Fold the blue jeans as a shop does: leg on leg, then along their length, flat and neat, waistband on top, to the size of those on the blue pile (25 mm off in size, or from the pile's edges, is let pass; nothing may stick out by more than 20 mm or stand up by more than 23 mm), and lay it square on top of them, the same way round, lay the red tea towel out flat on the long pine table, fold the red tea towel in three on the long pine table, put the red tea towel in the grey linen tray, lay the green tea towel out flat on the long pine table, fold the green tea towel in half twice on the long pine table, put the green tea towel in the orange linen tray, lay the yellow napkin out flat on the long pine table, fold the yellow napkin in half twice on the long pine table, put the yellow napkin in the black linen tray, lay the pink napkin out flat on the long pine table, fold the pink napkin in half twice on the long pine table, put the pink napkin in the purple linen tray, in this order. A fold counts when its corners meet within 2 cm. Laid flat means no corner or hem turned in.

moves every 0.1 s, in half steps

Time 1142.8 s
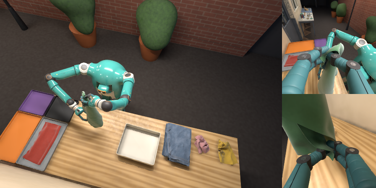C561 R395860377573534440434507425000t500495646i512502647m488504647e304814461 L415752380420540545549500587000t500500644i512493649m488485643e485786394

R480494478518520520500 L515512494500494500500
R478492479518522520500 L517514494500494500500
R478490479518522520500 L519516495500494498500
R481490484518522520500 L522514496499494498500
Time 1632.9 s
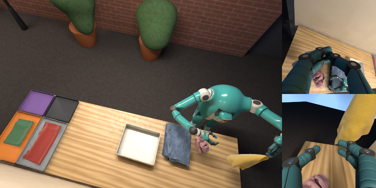C561 R691845327592525471478474406039t500471646i512528647m488528647e608860406 L734765287455566440413451512000t500501644i512498647m488499645e812780332

L494500492520480524500
L494502494518482524500
L494502494518482524500
L494502494520480526500
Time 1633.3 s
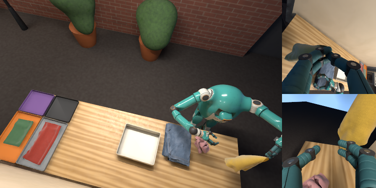C561 R691845327592525471478474406039t500471646i512528647m488528647e608860406 L733765285451566442424436491000t500501644i512498646m488499645e811782331

L494500496520480526500
L494502496518482524500
L494500496518482524500
L496500494520482524500
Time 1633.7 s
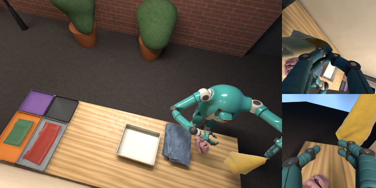C561 R691845327592525471478474406039t500471646i512528647m488528647e608860406 L732765285447564445440426471000t500501644i512498646m488499645e811783331

L496500494522482522500
L496500494522484522500
L496500496522484524500
L498502496522482524500
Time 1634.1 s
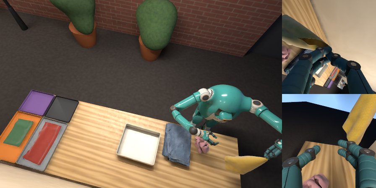C561 R691845327592525471478474406039t500471646i512528647m488528647e608860406 L731766283443564448458423452000t500501644i512498646m488499645e810784330

L498500494522482522500
L498500494522484522500
L498500496520486520500t500479486
L498498498516488518500
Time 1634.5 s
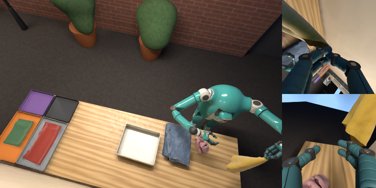C561 R691845327592525471478474406039t500471646i512528647m488528647e608860406 L730766282439562451476427436000t500501644i512499646m488499645e810786329

L500498498512490512500
L500500498508494508500
hold
L500500500502498502500
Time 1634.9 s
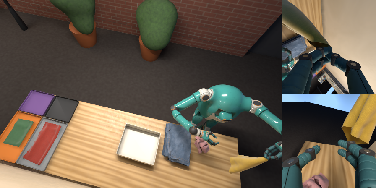C561 R691845327592525471478474406039t500471646i512528647m488528647e608860406 L730765282437562452483429432000t500501644i512499646m488499645e811787329

hold
L500500500500500500500
L500500500
hold
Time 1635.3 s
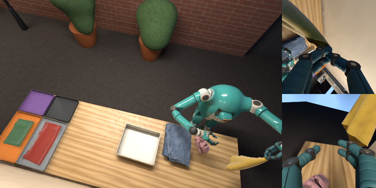C561 R691845327592525471478474406039t500471646i512528647m488528647e608860406 L730765282438562452483429431000t500501644i512499646m488499645e811787329

hold
hold
hold
hold
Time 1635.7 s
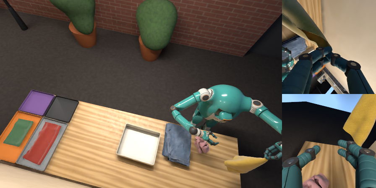C561 R691845327592525471478474406039t500471646i512528647m488528647e608860406 L730765282438562452483429431000t500501644i512499646m488499645e811787329

hold
hold
hold
hold
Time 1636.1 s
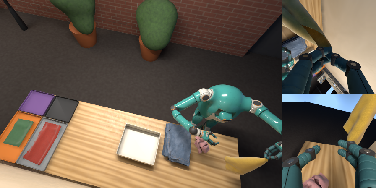C561 R691845327592525471478474406039t500471646i512528647m488528647e608860406 L730765282438562452483429431000t500501644i512499646m488499645e811787329

hold
hold
hold
hold
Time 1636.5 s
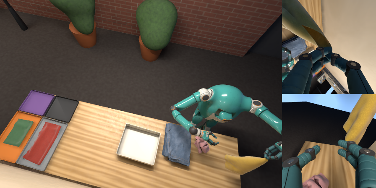C561 R691845327592525471478474406039t500471646i512528647m488528647e608860406 L730765282438562452483429431000t500501644i512499646m488499645e811787329

hold
hold
hold
hold
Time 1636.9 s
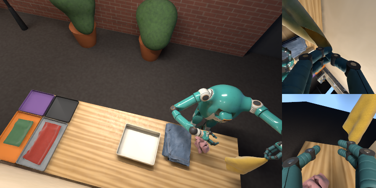C561 R691845327592525471478474406039t500471646i512528647m488528647e608860406 L730765282438562452483429431000t500501644i512499646m488499645e811787329

hold
hold
hold
hold
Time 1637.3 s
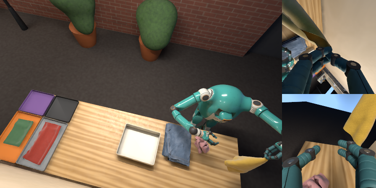C561 R691845327592525471478474406039t500471646i512528647m488528647e608860406 L730765282438562452483429431000t500501644i512499646m488499645e811787329

hold
hold
hold
hold
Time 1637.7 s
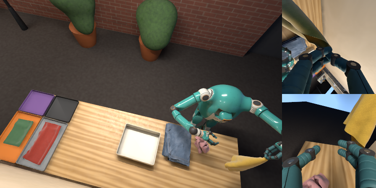C561 R691845327592525471478474406039t500471646i512528647m488528647e608860406 L730765282438562452483429431000t500501644i512499646m488499645e811787329

hold
hold
hold
hold
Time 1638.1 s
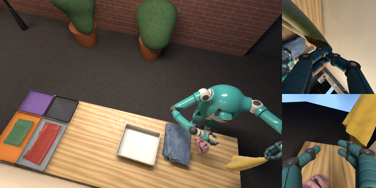C561 R691845327592525471478474406039t500471646i512528647m488528647e608860406 L730765282438562452483429431000t500501644i512499646m488499645e811787329

hold
hold
hold
hold
